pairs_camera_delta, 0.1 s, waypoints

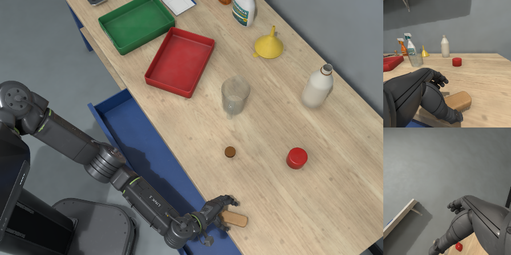R -61 305 759, 37 -88 28, 92 33 -19, 81, tips 13 -10 103, 18 89 104, 3 89 105, -11 90 102, -24 88 86. L 120 276 1193, 66 40 64, -33 92 -23, 67, tips 13 0 105, 18 -79 105, 3 -79 105, -10 -80 102, -23 -79 90. Camera 2159, -3 -43 -90

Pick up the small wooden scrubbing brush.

R: position x=+0 y=+0 z=+0 rotation rx=-0.1 ry=+0.0 rz=+0.0 | L: position x=+7 y=+10 z=+22 rotation rx=-0.1 ry=+0.2 rz=-0.2 grip=-11 thumb thumb_x=+0 thumb_y=-6 thumb_z=+0 index index_x=+0 index_y=+4 index_z=+0 middle middle_x=+0 middle_y=+3 middle_z=+0 ring ring_x=+0 ring_y=+3 ring_z=+0 little little_x=+0 little_y=+0 little_z=+0
